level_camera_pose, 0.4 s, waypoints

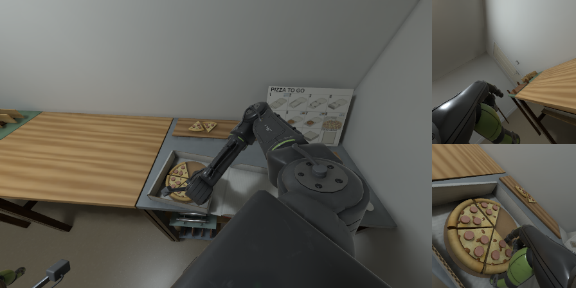R -71 601 298, 0 100 -1, -8 1 100, 48, tips 14 4 124, 15 90 126, 7 44 67, -10 41 60, -22 40 54. L -505 440 37, -61 71 36, 61 71 -36, 57, tips 15 2 125, 15 -96 126, 6 -44 74, -10 -40 66, -21 -39 60. Base. Head -44 47. Camera 1442, 0 73 68, 100 0 0
R482650324500600499492501600048t500500500i500500500m500500500r500500500l500500500 L374610259439571536561571464057t500500500i500500500m500500500r500500500l500500500 B500500500 E500500

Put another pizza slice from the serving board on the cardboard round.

R482644324500600499492501600048 Lr500500499
